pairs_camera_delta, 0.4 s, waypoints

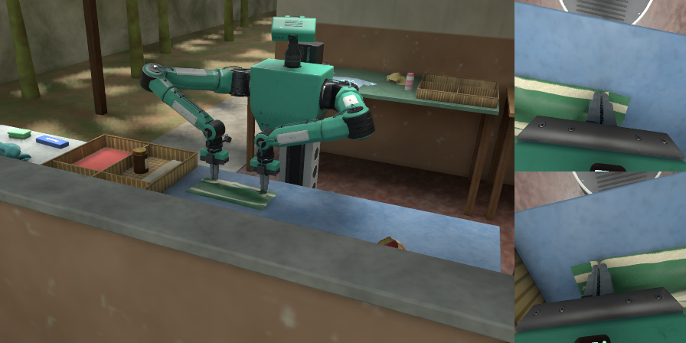R -179 22 2080, -2 91 42, 91 19 -37, 3. L 28 66 1999, -3 91 42, 91 19 -36, 3. Base. Camera 903, 2 -91 -41

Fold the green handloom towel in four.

R: position x=+0 y=+3 z=+1 grip=+1 | L: position x=+1 y=+3 z=+2 rotation rx=-0.5 ry=+0.2 rz=-0.3 grip=+1 | base forward=+0 left=+0 turn_left=+0.0
